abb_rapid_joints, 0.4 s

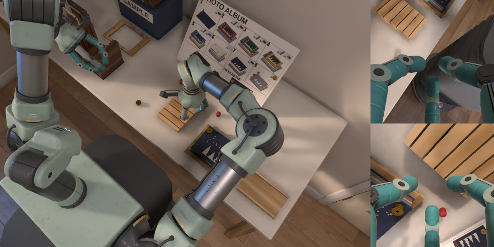R joints 111 7 -112 94 -94 84 -139, 468 24 902, 0 0 -100, 97 24 0, 39, tips 0 -28 147, 24 14 147, -24 13 147. L joints 151 0 122 124 16 111 128, 328 280 1080, 17 -73 -67, -38 -67 63, 19, tips 0 18 147, 15 -9 147, -15 -9 147. Torso joints 279. Base. Camera 84 -254 1802, 33 26 -91, 65 -76 2
T_ROB_R: MoveAbsJ [110.7,6.8,-112.0,93.8,-93.9,83.6,-138.6], vmax, fine, tool0;
T_ROB_R: g_MoveTo 39.3;
T_ROB_R: Set_thumb [0.0,-27.7,146.5];
T_ROB_R: Set_index [24.0,14.1,146.7];
T_ROB_R: Set_middle [-23.8,13.5,146.7];
T_ROB_L: MoveAbsJ [151.3,-0.1,122.3,124.0,15.8,111.2,128.1], vmax, fine, tool0;
T_ROB_L: g_MoveTo 19.4;
T_ROB_L: Set_thumb [0.0,17.7,146.8];
T_ROB_L: Set_index [15.4,-8.8,146.6];
T_ROB_L: Set_middle [-15.3,-8.7,146.7];
Set_torso [279.2];
Set_base [0.0,0.0,0.0];

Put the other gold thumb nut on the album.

T_ROB_R: MoveAbsJ [110.8,7.6,-112.0,94.4,-94.0,83.4,-138.5], vmax, fine, tool0;
T_ROB_R: g_MoveTo 39.6;
T_ROB_R: Set_thumb [0.0,-27.8,146.5];
T_ROB_R: Set_index [24.2,14.1,146.6];
T_ROB_R: Set_middle [-24.0,13.7,146.8];
T_ROB_L: MoveAbsJ [151.5,-1.0,122.5,124.5,16.1,111.2,128.2], vmax, fine, tool0;
T_ROB_L: g_MoveTo 19.7;
T_ROB_L: Set_thumb [0.0,17.8,146.9];
T_ROB_L: Set_index [15.6,-9.0,146.8];
T_ROB_L: Set_middle [-15.6,-9.0,146.8];
Set_base [0.0,88.2,-0.1];
